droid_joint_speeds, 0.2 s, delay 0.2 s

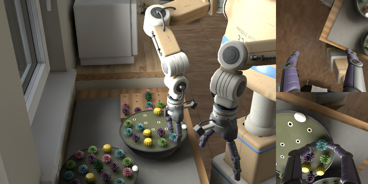R joints 85 6 -115 92 -64 -6 96, 342 -105 109, 1 0 -100, 17 99 0, 26, tips 0 -22 145, 0 21 146. L joints 118 24 -122 96 -68 23 -111, 419 234 299, 0 0 -100, 0 -100 0, 126, tips 0 75 146, 0 -74 147. Torso joints 628. Base. Camera 956 805 982, -39 -76 -53, -88 47 -2

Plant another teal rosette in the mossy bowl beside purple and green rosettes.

[0.00, 0.00, 0.00, 0.00, 0.00, 0.00, 0.00, 0.75, 0.000, -0.048, 0.013, 0.000, 0.070, 0.019, 0.00, 0.00, 0.00, 0.00, 0.00, 0.00, 0.00, 0.00, 0.000, 0.000, 0.000, 0.000, 0.000, 0.000, 0.000, 0.000, 0.000, 0.00]
